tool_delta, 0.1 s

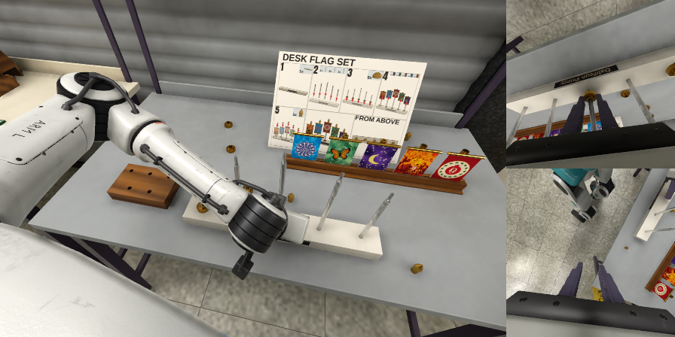R 425 221 -23, 0 100 0, -8 0 100, 38. L 62 489 294, 22 82 54, -93 0 38, 29. Base. Head 25 48. Camera 559, 0 74 67, 100 0 0

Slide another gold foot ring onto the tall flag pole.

R500500500 L503501504500500500471 B500500500 E499500
